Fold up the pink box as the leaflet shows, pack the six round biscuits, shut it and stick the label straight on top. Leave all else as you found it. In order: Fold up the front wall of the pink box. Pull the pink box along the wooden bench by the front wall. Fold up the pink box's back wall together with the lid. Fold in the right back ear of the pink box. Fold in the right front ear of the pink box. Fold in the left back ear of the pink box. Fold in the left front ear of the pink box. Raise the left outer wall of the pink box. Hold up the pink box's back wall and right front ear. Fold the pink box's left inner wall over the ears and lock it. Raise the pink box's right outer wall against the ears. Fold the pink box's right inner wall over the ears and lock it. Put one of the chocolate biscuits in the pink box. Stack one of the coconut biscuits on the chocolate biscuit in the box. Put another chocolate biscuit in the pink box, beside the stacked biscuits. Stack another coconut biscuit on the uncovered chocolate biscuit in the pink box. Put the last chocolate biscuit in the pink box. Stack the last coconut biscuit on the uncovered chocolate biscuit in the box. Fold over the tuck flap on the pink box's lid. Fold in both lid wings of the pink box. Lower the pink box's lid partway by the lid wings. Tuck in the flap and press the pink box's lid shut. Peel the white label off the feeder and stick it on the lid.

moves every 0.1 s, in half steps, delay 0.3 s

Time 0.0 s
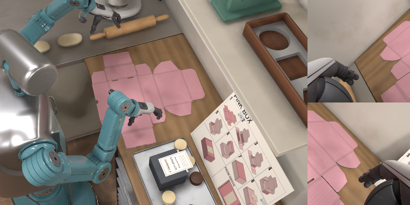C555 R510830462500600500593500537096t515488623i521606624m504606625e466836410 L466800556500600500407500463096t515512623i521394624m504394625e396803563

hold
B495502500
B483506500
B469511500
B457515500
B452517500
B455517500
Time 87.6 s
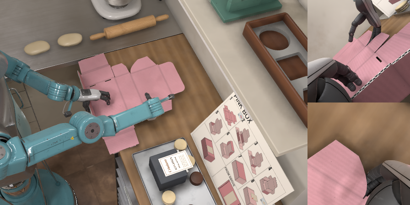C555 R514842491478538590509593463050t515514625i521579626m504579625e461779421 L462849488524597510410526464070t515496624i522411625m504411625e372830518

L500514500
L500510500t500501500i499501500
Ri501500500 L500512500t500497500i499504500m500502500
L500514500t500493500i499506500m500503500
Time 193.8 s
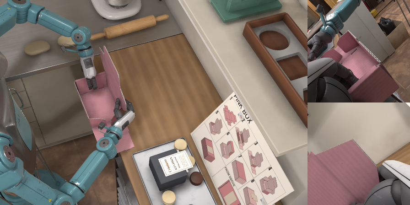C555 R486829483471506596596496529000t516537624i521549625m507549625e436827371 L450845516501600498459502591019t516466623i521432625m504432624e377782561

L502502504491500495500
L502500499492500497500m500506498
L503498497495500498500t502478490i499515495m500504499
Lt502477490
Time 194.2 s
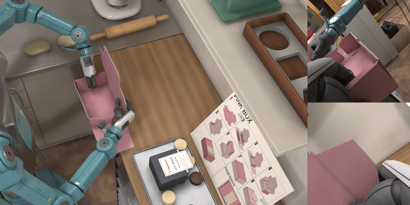C555 R486829483471506596596496529000t516537624i521549625m507550625e436827371 L449845517503600493459508591005t516459621i521441623m504438622e375783562

Li499516494
Lt502476489i499517493m500505499
hold
hold
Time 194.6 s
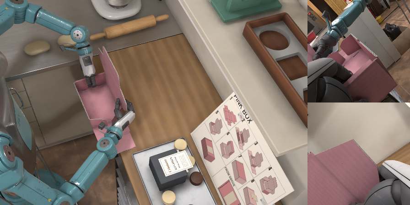C555 R486829483471506596596496529000t516537624i521549625m507550625e436827371 L449845516504600491459510591004t516459622i520440624m504440623e374783562

L505500498
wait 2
Rt503528487m499488493
hold
Rm500489493
Rm503493496 Lm501505497
hold
R499506503498500501500
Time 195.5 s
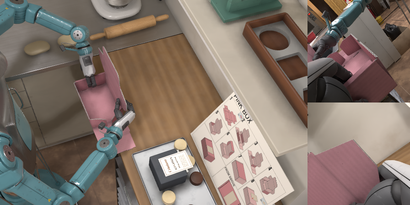C555 R486828483471506596596496529000t516537624i521549625m502549625e436827371 L449845516504600491459510591004t516459622i520440624m504440623e374783562

Rm502490495
hold
hold
Rm499488493 L504500498504500500500
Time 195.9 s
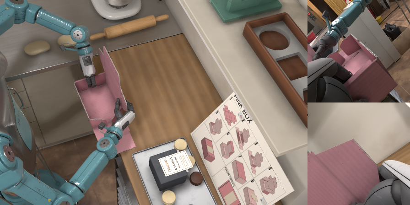C555 R486828483471506596596496529000t516538624i521549625m504550625e436827371 L449845516504600491459510591004t516459622i520440624m504440622e374783562

L505500498508500503500
L505502496511500504500
Rm497487491 L505502496513500505500
L503502497513500505500
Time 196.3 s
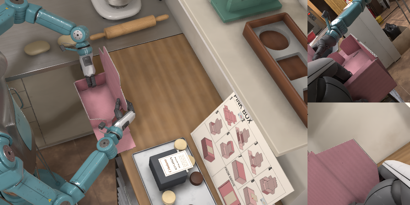C555 R486829483471506596596496529000t517538624i521549625m508550626e436827371 L449845516503600493459508591004t516458622i520440624m504439622e375783562

L504504498513500505500
Ri498482491m500489494 L504504498513500505500
Rm501490494 L504504498511500506500
L502504499508500503500t501476489i500517494m500506498
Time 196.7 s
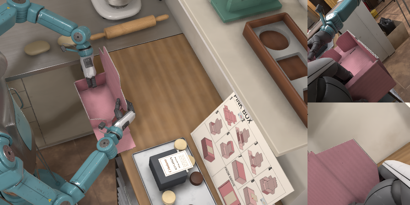C555 R486829483471506596596496529000t516538624i521549625m505549625e436827371 L449845516499600501459498591004t516459622i520441624m505440622e378781561

hold
Rt502527488i498480491m498487492
Rm497486492
hold
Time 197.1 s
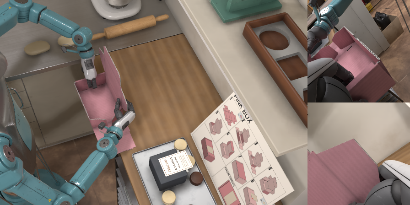C555 R486829483471506596596496529000t517538624i521550625m508550625e436827371 L449845516496600508459491591004t515459622i520441624m504440622e380781561

Ri498481491m500489494
hold
Rm501491495 Lt501482492i501511496m500503498
Lt500488495i501507498m500501499
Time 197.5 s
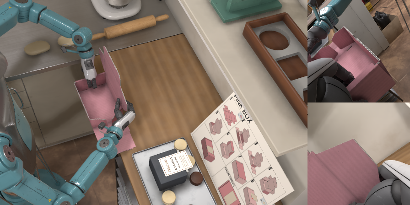C555 R486829483471506596596496529000t516538624i521549625m504549625e436827371 L449845516497600508459491591004t515460623i520441624m504440622e380781561

Lt499492497i501505499m500500499
Lt498495498i500502499m500499500
Lt498496499m500499501
L500506500503500501500t498498499i500501499m500498501
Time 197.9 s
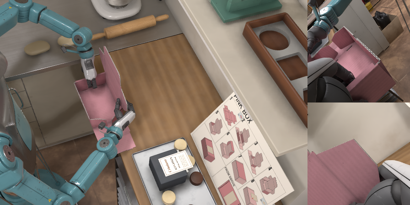C555 R486828483471506596596496529000t516538624i521550625m503550625e436827371 L450845516497600508459491591005t515460623i521441624m504440622e380781561

L502506499505500502500t499497499i500502500m500499501
L503506501505500502500m500498502
L501504502503500503500
Lt500497499
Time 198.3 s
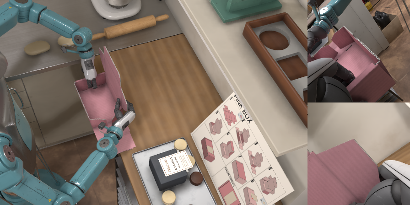C555 R486828483471506596596496529000t516538624i521550625m504550625e436827371 L449845516496600509459490591007t514461623i521440624m504438623e380781561

hold
hold
L501502502497500497500t500499500i500501500
L501500502491500495500t500501500i500501500
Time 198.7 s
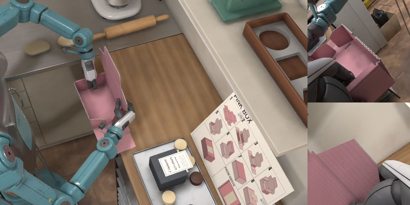C555 R486828483471506596596496529000t516538624i521550625m504550625e436827371 L449846516495599511459488590008t514461623i521439625m504436625e381780560

L501500502489500496500i500499500m500499500
L501500502489500496500t500501500i500498500m500498500
Lt500502500i500497500m500497500
Lt500503500i500497500m500496500
Rt501527488i498481491 Lt500508500i500496500m500496500
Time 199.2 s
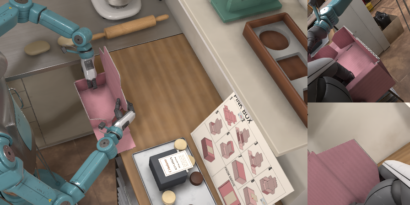C555 R486828483471506596596496529000t516538624i521550625m504550625e436827371 L450846516497600506459494591010t514463623i521439625m504436625e379781561

Lt501509501i500496500m500498500
Lm500500501
Lt501505501
Lm500501500
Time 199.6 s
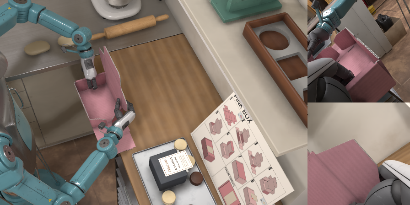C555 R486828483471506596596496529000t516538624i521550625m504550625e436827371 L450846516498600504459496591020t514468623i521435625m504432625e378782561

hold
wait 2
L500472500498500496500t500506500i500494500m500494500
L499444498498502495500t500511500i500488500m500489500
L499432498498502495500t500511500m500489500e490470511
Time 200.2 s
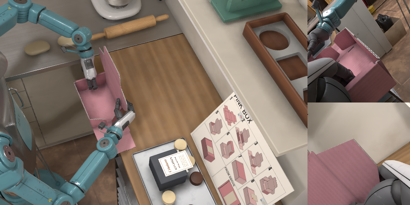C555 R486829483471506596596496529000t516538624i522549625m504550625e436827371 L450846516498600504459496591027t515474624i521433625m504432625e378782561

L500436496498500495500
L494446481498502495500
L485460465499504494500
L480474454501506493500
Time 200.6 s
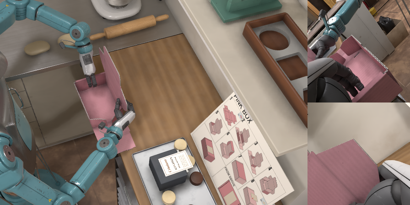C555 R486829483471506596596496529000t516538624i522549625m504550625e436827371 L450835515502600503460498591047t515484624i521422625m504422625e376776563

L480484450502506495500
L478492446502506495500
L478496446501506493500
L478500446501506493500
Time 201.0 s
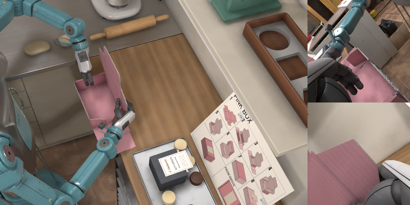C555 R486829483471506596596496529000t516538624i522549625m504550625e436827371 L447827508507600503462500593050t515486624i521421625m504421625e375775564

L478506446502506495500e515500495
L480512445502506495500
L481516447501504493500
L484524450501506493500
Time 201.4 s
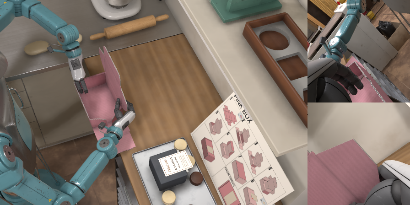C555 R486829483471506596596496529000t516538624i522549625m504550625e436827371 L443826497512599504466500594050t515486624i521421625m504421625e377775563

L487532456502506495500
L494542466502506495500
L498546477501504493500
L504534489
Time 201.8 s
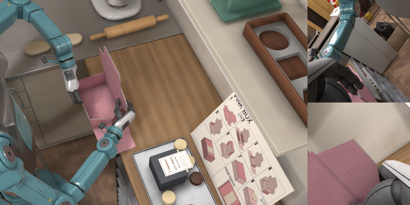C555 R486829483471506596596496529000t516538624i522549625m504550625e436827371 L439830486516599505470500595050t515486624i521421625m504421625e381779561

L509516500
Rt500527488m501490494 L513508505500502500500
L511506506
L509502505
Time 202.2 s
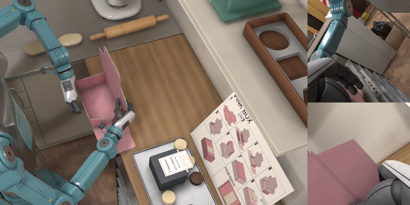C555 R486829483471506596596496529000t516538624i522549625m504550625e436827371 L439838481520598506472500596050t515486624i521421625m504420625e383783559

L509500505
L509500505
L509502505
L509500505
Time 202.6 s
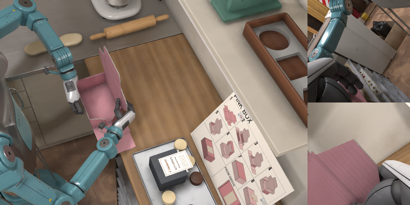C555 R486828483471506596596496529000t515538624i522549625m502549625e436827371 L442839482520598506473500596050t515486624i521421625m504420625e383783559

L509500505
L508500503
hold
hold
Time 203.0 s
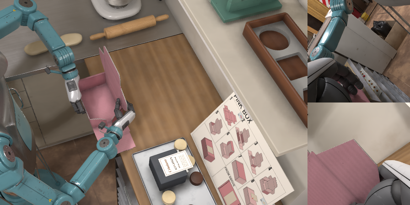C555 R486828483471506596596496529000t515538624i522549625m502550625e436827371 L443839483520598506473500596050t516486624i521421625m504421625e384783559

hold
R498504501 Lt498500500
R498502501
R502502504 L506500504
R507502506500502500500 L512500508500502500500m499500501
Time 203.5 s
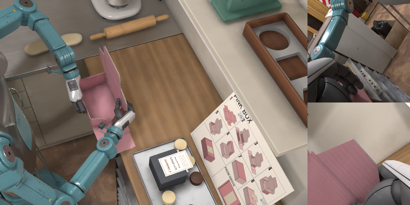C555 R486828483471506596596496529000t515538624i522549625m502550625e436827371 L443839483520598506473500596050t516486624i521421625m504421625e384783559

R513502505500504500500 L516500512500504500500
R516502506500506500500 L522500514500506500500t498499500
R520502506500506500500 L525500517500506500500t498499500
R521502508498506501500 L526500519500506500500
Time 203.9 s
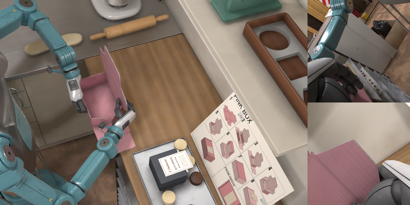C555 R488828484473506596596496528000t515538624i521549625m502550625e437827372 L445839485520598505474500597050t515486624i521421625m504421626e385782558

R522502510498506501500 L526502519500506500500m500499500
R521502508500506500500t500527488m503489494 L525502517500506500500
R517502508500506500500 L519502513
R513504505 L513500510499504498500
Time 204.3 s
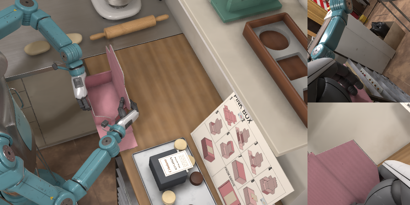C555 R492828485476507597597496524000t515538624i521549625m502550625e439825374 L449839488520598504478500598050t515486624i521421625m504421626e386782558

L509500505
R503506501 Le504492500
Lt499500500
R500506500
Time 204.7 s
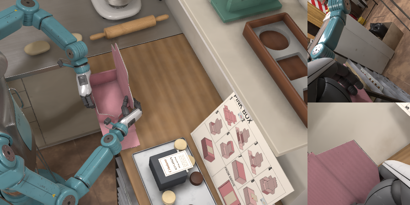C555 R495828486479506598598496521000t515538624i521549625m502550625e439826376 L453839490520598503481500598050t515485624i521421625m504421626e387782558

Lm500499499
hold
Rm503488493
L496490502
L486472504
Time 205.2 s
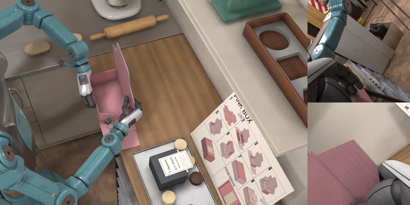C555 R495828486479506598598496521000t515538624i521549625m502550625e439826377 L453839490521598504481500598050t515486624i521421625m504420625e387781558

Rm499490494 L481466511504506498500t501500500m500500501
L479476518508516494500m500501501
L483488521512524493500
L486492524511526491500
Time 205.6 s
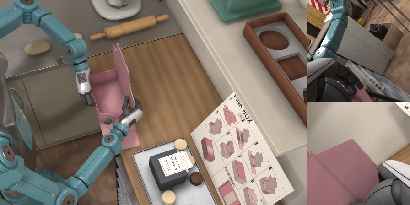C555 R495829486479506598598496521000t516538624i522549625m507550625e439826377 L451834491521598504483500598050t514485624i521421625m504420625e385778559

L487494525513528490500
L488496527513528490500
L492496526513528490500
L492498527512526493500
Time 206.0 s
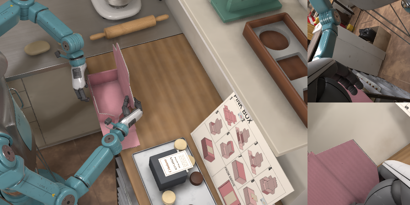C555 R495829486479506598598496521000t516538624i522549625m504550625e439826377 L447832497530595508503490599050t515486624i521421625m504421626e382776561

L495500528514526492500
L497500528513526490500
L500500529513528490500
L501502528513528490500
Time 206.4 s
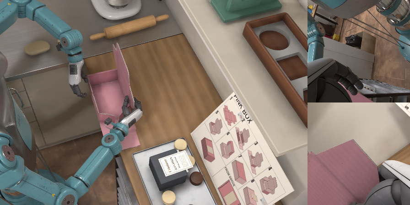C555 R495829486479506598598496521000t516538624i522549625m504550625e439826377 L446831502537592510519482597050t515486624i521421625m504421626e380775562

L504504529513526490500
L506504528511526491500
L509506526511524491500
L511506526510520493500
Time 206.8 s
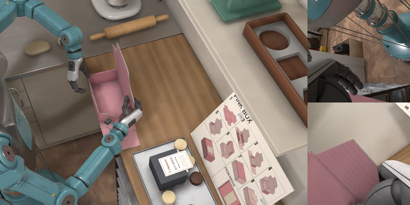C555 R495829486479506598598496521000t516538624i522549625m504550625e439826377 L446832509547588510537470588050t515486624i521421625m504421626e378774563

L513508520507514495500
L516508512
L514510507
L510510502
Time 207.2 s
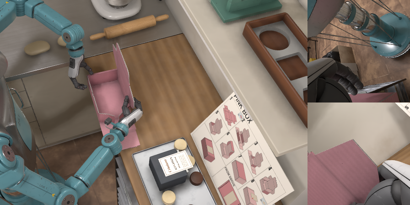C555 R495829486479506598598496521000t516538624i522549625m504550625e439826377 L449833513552585509547463581050t515486624i521421625m504421626e378774563

L504510500
L501510502
L501510502e503496501
L501512502
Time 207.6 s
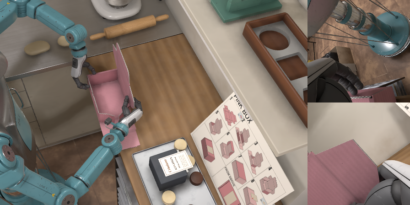C555 R495829486479506598598496521000t516538624i522549625m504550625e439826377 L450834514552585508547463580050t515486624i521421625m504421626e380775562

L501512502m500500499
hold
Lt502498500
hold
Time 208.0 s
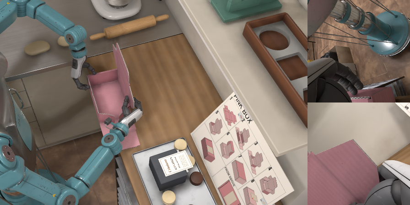C555 R495829486479506598598496521000t515538624i522549625m504550625e440826376 L450835514553584509546462580052t514487624i521421625m504421625e380774563

Lt503497500
L500504500499500503500
L497480499
L497454497499498503500t504497500
L507446486497488503500t501499500
L518456470494476507500t499501500
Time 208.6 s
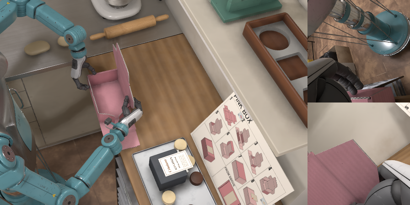C555 R495829486479506598598496521000t516538624i522549625m504550625e440826376 L450834514553584509547462580050t515486624i521421625m504421625e379774563

L527470462493470510500
L530478458492468508500
L529484457494468507500
L529488457494468507500
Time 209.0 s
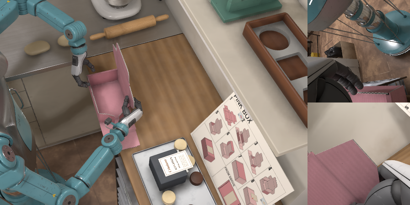C555 R495829486479506598598496521000t515538624i522549625m504550625e440826376 L453825509548587514536466587050t516485624i521421625m504421625e384771562

L531492456494470507500
L533492455492470508500e541492475
L533496457494468507500
L533498457494468507500
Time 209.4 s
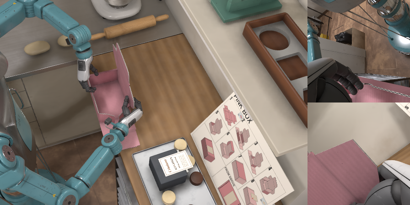C555 R495829486479506598598496521000t515538624i522549625m504550625e440826376 L459822500539590520517472594050t515485624i521421625m504421625e393770557

L533502455494470507500
L533504457493470505500
L534506459493468505500
L532508459492468508500
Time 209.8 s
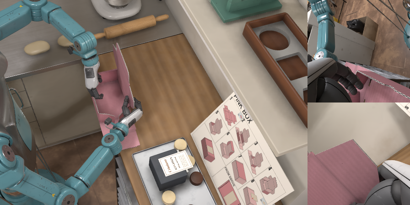C555 R495829486479506598598496521000t515538624i522549625m504550625e439826376 L465821491529593524496476597050t515485624i521421625m504421625e402769551

L532512459492468508500
L533518461494472507500
L532522464497482503500
L531528467
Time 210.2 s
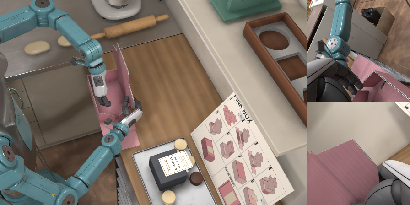C555 R495829486479506598598496521000t515538624i522549625m504550625e439826376 L472824481517595525472480594050t515485624i521421625m504421625e409771544

L527536473e521512469
L524542481
Rt501527487i497480490m501489493 L515552489
L507562497
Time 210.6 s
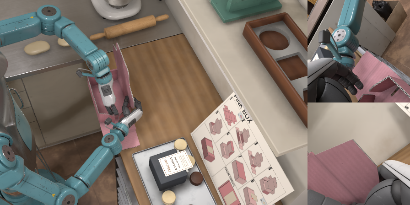C555 R495829486479506598598496521000t515538624i522549625m504550625e439826376 L478829475514596525468481593050t515485624i521421625m504421625e415774536

L500568500
L498566501499500498500m500498501
L497544512495500498500
L492520527490500498500
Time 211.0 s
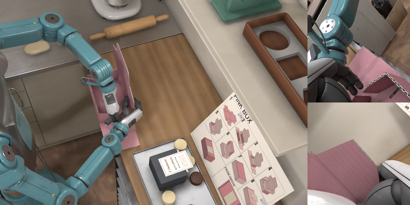C555 R495829486479506598598496521000t516538624i521549625m504549625e439826376 L480841474514596525468481593050t515485624i521421625m504421625e416780533

L491506535488500497500m500501500
L490504533488500497500
L490506533488500497500
L490504533488500497500
